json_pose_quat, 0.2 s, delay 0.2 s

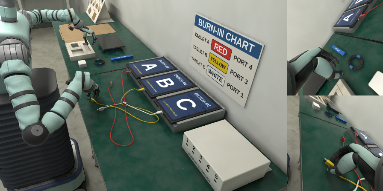R 349 -181 23, -12 13 -98, 73 68 0, 24, tips 13 21 105, 17 57 105, 4 57 105. L 437 277 133, 0 0 -100, -99 17 0, 20, tips 13 -23 104, 18 -55 105, 3 -56 105. Base. Camera 244 -1178 720, 30 76 -58, 93 -36 0
{"right": {"position": [0.349, -0.181, 0.023], "rotation": [0.081, -0.399, -0.913, -0.036], "gripper": 0.024, "thumb": [0.013, 0.021, 0.105], "index": [0.017, 0.057, 0.105], "middle": [0.004, 0.057, 0.105]}, "left": {"position": [0.437, 0.277, 0.133], "rotation": [0.001, 0.643, -0.766, 0.000], "gripper": 0.020, "thumb": [0.013, -0.023, 0.104], "index": [0.018, -0.055, 0.105], "middle": [0.003, -0.056, 0.105]}, "base": [0.000, 0.000, 0.000]}

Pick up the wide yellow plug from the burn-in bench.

{"right": {"position": [0.349, -0.181, 0.013], "gripper": 0.023, "middle": [0.004, 0.057, 0.106]}, "left": {"gripper": 0.021, "index": [0.018, -0.056, 0.105]}}
